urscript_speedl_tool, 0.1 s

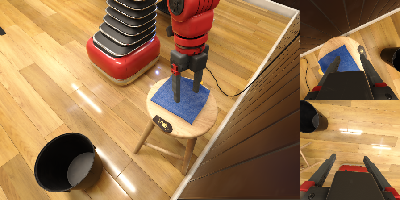R -521 317 501, 0 100 0, -75 0 66, 80. L 121 344 254, 16 97 -19, -87 5 -49, 57. Camera 957, 4 83 55, 100 -5 0

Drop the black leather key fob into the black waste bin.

speedl(in_tool([0.000, 0.000, 0.000, 0.00, 0.00, 0.00]), a=5) # right
rq_move(0) # right
speedl(in_tool([0.020, 0.105, 0.002, 0.07, 0.10, -0.52]), a=5) # left
rq_move(86) # left
